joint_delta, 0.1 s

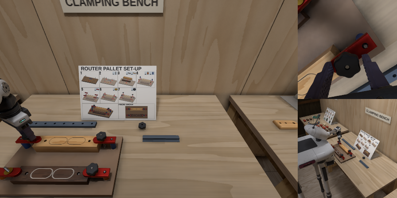R joints -82 104 101 63 73 87 -134, 646 504 106, 0 0 -100, 43 90 0, 50. Torso joints 555. Base. Head 0 37. Camera 257 0 581, 80 0 -60, 0 -100 0

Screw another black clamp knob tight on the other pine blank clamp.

R500500500500500500501460 E500500
